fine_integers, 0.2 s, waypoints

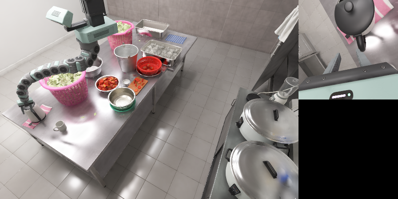R 819 -144 1013, 31 -4 -95, -95 -4 -31, 52. Base. Camera 587 1340 2255, -44 -50 -74, -75 66 0
81924,-14444,101293,-21046,20347,-3788,5196,0,0,0

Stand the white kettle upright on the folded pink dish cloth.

84264,-12371,101491,-21057,20340,-3871,5196,-2,0,1
